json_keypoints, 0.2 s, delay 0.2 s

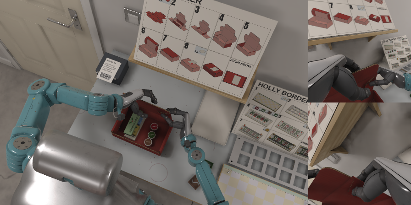R 465 -82 1040, 8 100 0, 99 -8 -8, 1, tips 11 27 124, 20 41 122, 5 46 125. L 418 -26 1109, 3 -62 -78, -99 9 -11, 50, tips 15 -19 124, 21 -83 125, 4 -86 125. Base. Camera 9 -245 2281, 35 17 -92, 44 -90 0
{"right": {"points": [455.1, -201.3, 1039.9, 454.1, -80.8, 1040.8, 475.4, -82.5, 1039.2], "thumb": [11.1, 27.4, 123.6], "index": [20.4, 41.5, 122.4], "middle": [4.6, 46.1, 125.2]}, "left": {"points": [415.1, 48.0, 1202.9, 383.8, -23.2, 1105.0, 453.2, -29.4, 1112.5], "thumb": [15.3, -19.5, 124.4], "index": [20.9, -83.4, 125.4], "middle": [4.0, -85.7, 125.3]}, "base": [0.0, 0.0, 0.000]}

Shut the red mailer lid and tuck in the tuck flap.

{"right": {"points": [485.2, -199.0, 1042.5, 474.3, -79.1, 1042.5, 494.3, -79.0, 1041.9], "thumb": [21.2, 66.3, 106.5], "index": [17.1, 20.3, 108.8], "middle": [5.6, 27.7, 112.5]}, "left": {"points": [448.4, 33.7, 1207.0, 433.7, -21.6, 1097.3, 492.8, -22.3, 1106.0], "thumb": [15.3, -22.4, 124.1], "index": [20.9, -74.7, 125.4], "middle": [3.9, -74.9, 125.3]}, "base": [-0.2, 0.1, 0.000]}
